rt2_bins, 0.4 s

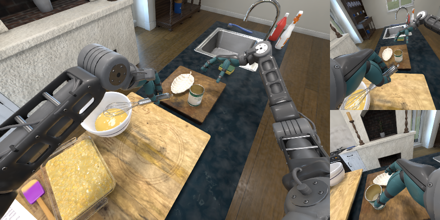R 505 -607 197, 14 71 -69, 98 -18 1, 95, tips 15 -8 124, 21 101 126, 4 102 125, -13 101 122. L 478 -247 312, -25 -20 -95, -63 77 1, 14, tips 16 -29 124, 21 -58 126, 3 -58 124, -12 -55 122. Base. Head -41 53. Camera 216 -49 669, 46 -40 -80, -66 -75 0

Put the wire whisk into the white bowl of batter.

0 128 128 128 128 128 128 3 128 128 128 128 128 128 128 128 128 128 128 128 165 134 130 122 136 138 254 128 128 128 128 128 128 128 128 128 128 128 128 128 128 128 128 128
